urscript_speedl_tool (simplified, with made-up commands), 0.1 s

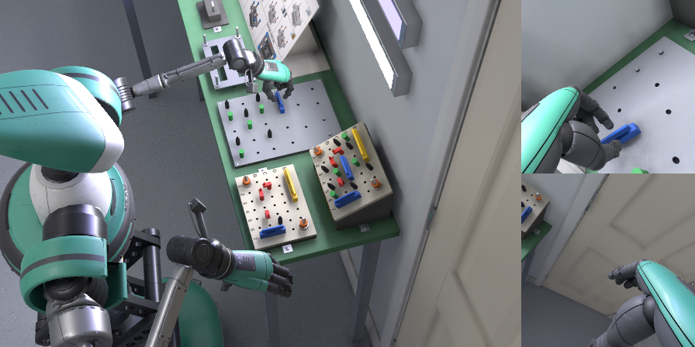R -69 1312 603, 0 100 0, 99 0 14, 96, tips 15 -12 123, 21 106 124, 4 106 125, -13 107 122, -28 104 102. L -19 1615 1306, 3 100 1, -97 3 -25, 7, tips 15 -31 124, 15 -63 125, 7 -43 74, -10 -40 66, -21 -40 59. Base. Camera 1652, -4 84 55, 100 4 0

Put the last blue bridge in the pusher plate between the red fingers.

right: speedl(in_tool([0.000, 0.000, 0.000, 0.00, 0.00, 0.00]), a=5)
right: rq_move(0)
right: set_thumb([0.000, 0.000, 0.000])
right: set_index([0.000, 0.000, 0.000])
right: set_middle([0.000, 0.000, 0.000])
right: set_ring([0.000, 0.000, 0.000])
right: set_little([0.000, 0.000, 0.000])
left: speedl(in_tool([-0.006, 0.003, 0.036, 0.00, 0.00, 0.00]), a=5)
left: rq_move(246)
left: set_thumb([-0.011, -0.026, 0.000])
left: set_index([0.000, 0.030, 0.000])
left: set_middle([0.000, 0.000, 0.000])
left: set_ring([0.000, 0.000, 0.000])
left: set_little([0.000, 0.000, 0.000])
set_base([0.000, 0.000, 0.00])
